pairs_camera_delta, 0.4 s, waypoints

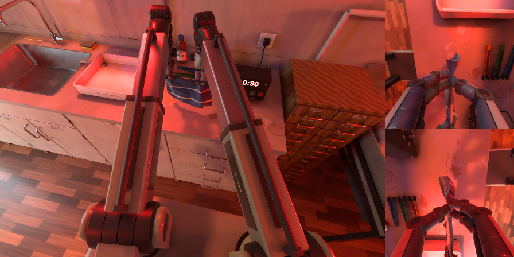R 38 -208 776, 1 54 84, -21 82 -53, 0, tips 0 -6 144, 12 7 146, -12 6 146. L -102 -238 788, 1 54 84, 27 -81 52, 0, tips 0 6 144, 12 -7 145, -12 -7 145. Camera 1615, 0 -57 -82

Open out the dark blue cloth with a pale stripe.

R: position x=+10 y=-18 z=-12 rotation rx=+1.6 ry=+0.4 rz=-0.4 thumb thumb_x=+0 thumb_y=+3 thumb_z=-1 index index_x=+0 index_y=-3 index_z=-1 middle middle_x=+0 middle_y=-3 middle_z=-1 | L: position x=+10 y=-15 z=-11 rotation rx=+1.2 ry=+0.4 rz=+0.6 grip=+1 thumb thumb_x=+0 thumb_y=-3 thumb_z=-1 index index_x=+0 index_y=+2 index_z=-1 middle middle_x=+0 middle_y=+2 middle_z=-1
